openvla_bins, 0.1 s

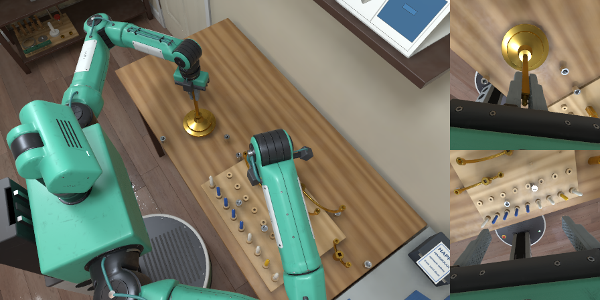R 102 96 864, 3 48 88, 41 79 -45, 110. L -111 -196 1193, 3 48 88, 95 25 -17, 10. Base. Camera 1146, -3 -48 -88

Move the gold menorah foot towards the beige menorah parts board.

128 128 128 128 128 128 255 127 146 119 128 128 124 0 128 128 128
